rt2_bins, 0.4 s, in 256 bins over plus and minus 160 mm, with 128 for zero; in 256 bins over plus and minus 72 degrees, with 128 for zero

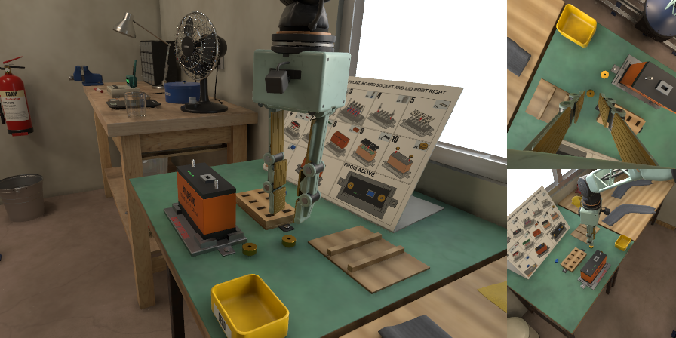R 922 -320 83, -1 1 -100, -37 93 1, 38. Camera 620 -736 325, 46 82 -34, 88 -48 2

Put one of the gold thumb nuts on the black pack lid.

0 129 126 104 128 128 132 200
